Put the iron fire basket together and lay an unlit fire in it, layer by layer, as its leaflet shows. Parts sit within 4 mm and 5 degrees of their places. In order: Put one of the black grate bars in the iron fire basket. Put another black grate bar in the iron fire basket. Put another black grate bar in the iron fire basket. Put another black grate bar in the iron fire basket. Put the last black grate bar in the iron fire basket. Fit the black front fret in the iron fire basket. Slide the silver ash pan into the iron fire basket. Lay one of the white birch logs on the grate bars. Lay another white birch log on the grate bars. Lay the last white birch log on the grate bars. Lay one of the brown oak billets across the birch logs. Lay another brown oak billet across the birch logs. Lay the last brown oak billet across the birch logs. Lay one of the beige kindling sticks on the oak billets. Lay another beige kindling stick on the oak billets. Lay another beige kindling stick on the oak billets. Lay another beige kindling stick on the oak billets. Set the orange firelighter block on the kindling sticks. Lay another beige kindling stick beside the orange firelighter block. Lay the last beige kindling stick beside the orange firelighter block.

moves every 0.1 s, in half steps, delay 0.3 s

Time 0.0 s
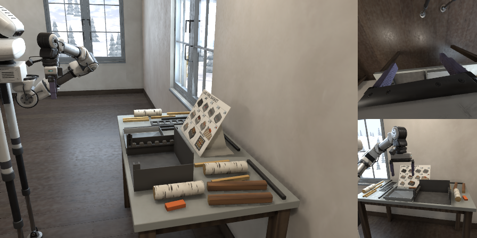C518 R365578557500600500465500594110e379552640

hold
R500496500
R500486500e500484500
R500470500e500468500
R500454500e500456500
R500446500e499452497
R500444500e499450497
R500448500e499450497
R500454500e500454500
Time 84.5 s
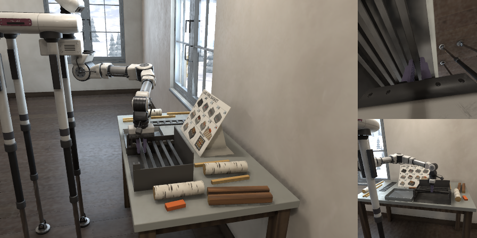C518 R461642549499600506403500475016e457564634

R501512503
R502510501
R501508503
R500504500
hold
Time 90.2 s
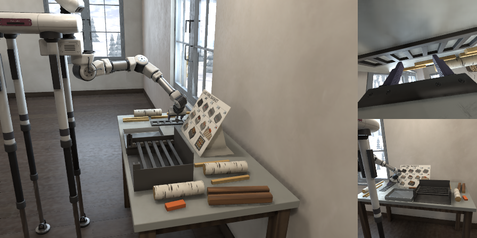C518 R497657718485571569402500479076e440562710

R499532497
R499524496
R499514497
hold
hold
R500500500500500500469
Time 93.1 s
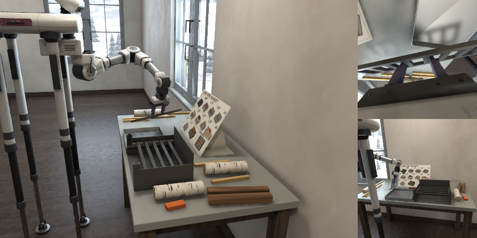C518 R468634669482595526422503438059e428549721

R459452389482474478500e514484483
R461456390482474478500e520482477
R465460391482474478500
R469460390484474476500
R472464389485474474500
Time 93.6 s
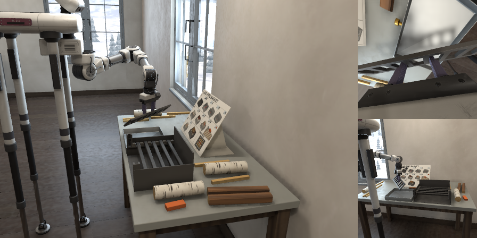C518 R458625642496600508440504420059e428548720

R476468388487474475500
R482478390487474473500
R486484391489474474500
R488488390492474472500e560488374
R491488386492474472500e553490355
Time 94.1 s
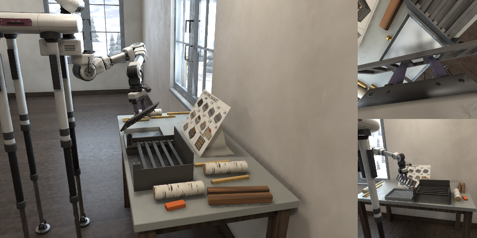C518 R452618615517599498463505407059e438542707

R491490386494474471500
R492490389494474471500
R495490388496476472500
R497488386498476472500
R499488387501474471500
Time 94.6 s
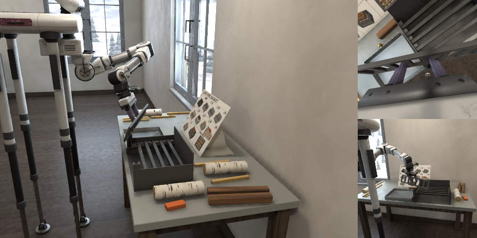C518 R450616587541591500488506401059e453538674

R501490389501474471500
R500496393501474471500
R497502403502476473500
R497512430502484480500
R498518458502492488500
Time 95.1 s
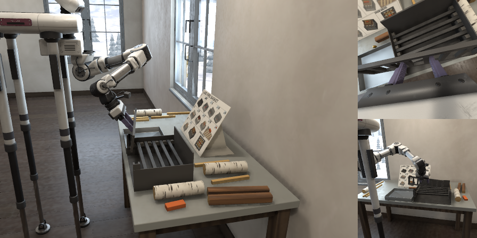C518 R450616559560579513513506401059e452539633

R502512486
hold
R499494502501500498500
hold
hold
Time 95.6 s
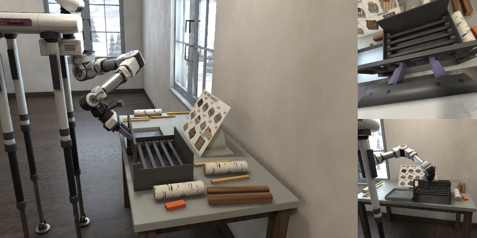C518 R450620546567571520525504403059e446545611

R500494500
R500494500501500496500
hold
hold
R499498502501498498500
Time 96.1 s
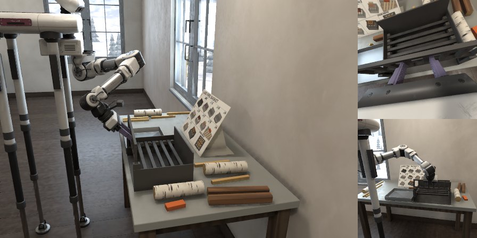C518 R450619546567571520525505403059e446545611

R501502504
R501504504501498498500
R499504502
R494500498501502498500
R490500497503504499500
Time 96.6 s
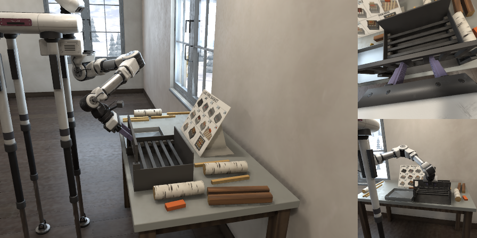C518 R450620547567571521526505403059e446546611

R494506494
R500512492502500501500
R502512492498498499500
R503506499497498497500
R503500503497502497500
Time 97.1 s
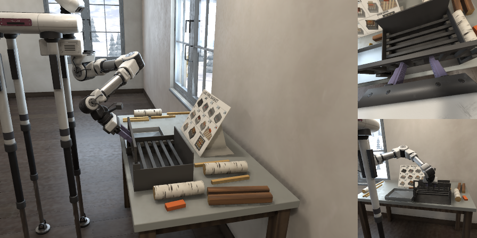C518 R450623546568570521525505403059e445547610

R505498504497506497500
R503498505499502497500
R499500504499500497500
hold
R497496501499500497500
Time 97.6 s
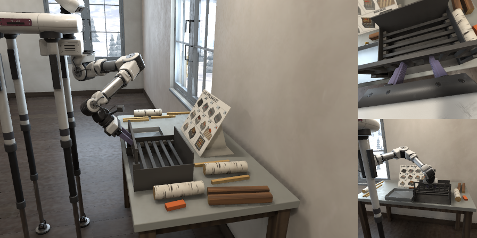C518 R451625546568571519525503403059e446548610

hold
hold
R497504501
R496516501499500497500
R496528499
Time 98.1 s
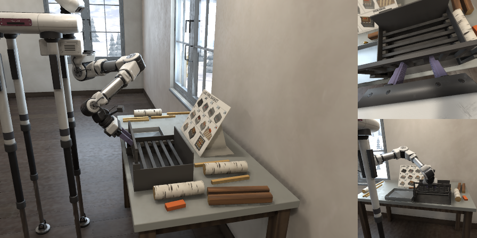C518 R451626546568571518525501403059e446549611

R496530499
R499528497
R498526499
R498522499
R498516499
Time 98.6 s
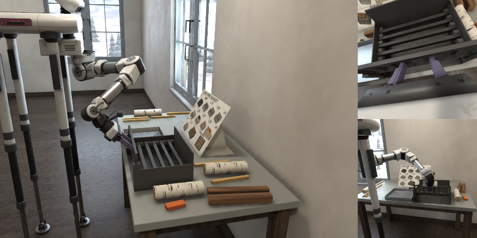C518 R450632546569571518525500403059e446552610

R497510501499498497500
R497506501
R497502501
R497500501
hold
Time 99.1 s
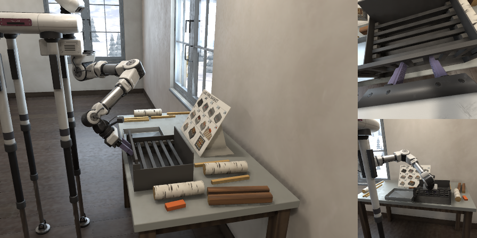C518 R450638546569571518525500403059e446556608

hold
hold
R500500500499500502518
hold
R500500500500500500500
hold
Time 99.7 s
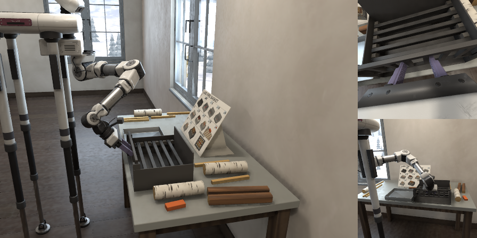C518 R450639546569570518525500403059e446557608

hold
hold
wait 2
R482482497
R466462494
R462436495500502500500
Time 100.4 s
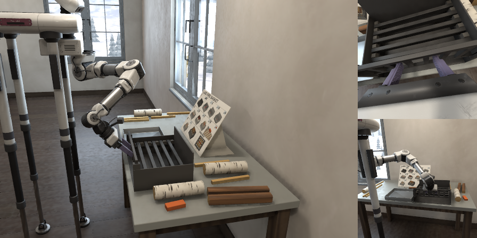C518 R450639546569571518525500403077e446557608

R475424507499506504500
R501430538499520510500
R525448568499534516460
R541470592500542521460
R543484597499544523460
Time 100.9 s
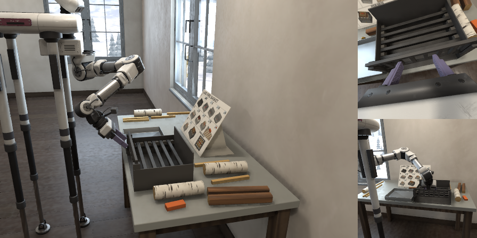C518 R444626546568572515522499402077e445551608

R541498598501546523500
R539508598503546524500e517508689
R537520597506546523500e502524683
R537528597507546523500
R537532597508546521460
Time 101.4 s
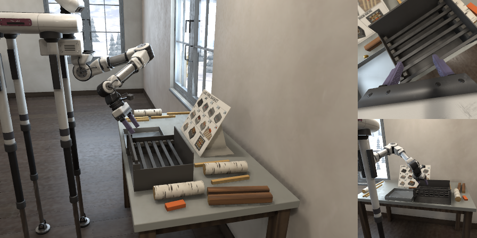C518 R453621569555583491485500401077e455539646

R536534599511544520465
R536536601513544519500
R536536601513546519500
R536536601516546517500
R538538602516546515500
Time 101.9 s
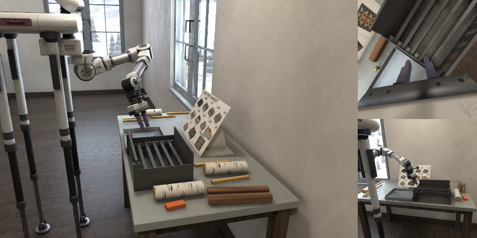C518 R462628594532593480448500415026e450542687

R539538604518546516500
R538536608519544514500
R538534606519546512500
R535534603520546510500
R535538597519542508500
